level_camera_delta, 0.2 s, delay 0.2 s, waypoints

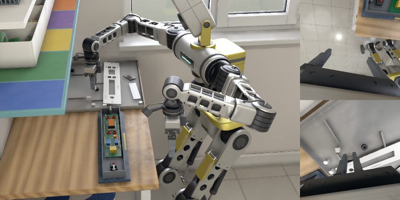R -274 1013 1869, 0 100 0, 16 0 99, 17. L 68 876 1213, 0 100 0, 4 0 100, 110. Base. Camera 1075, 0 51 86, 100 1 0

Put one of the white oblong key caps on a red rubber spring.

R520460440500501500483 L501500501500499501500
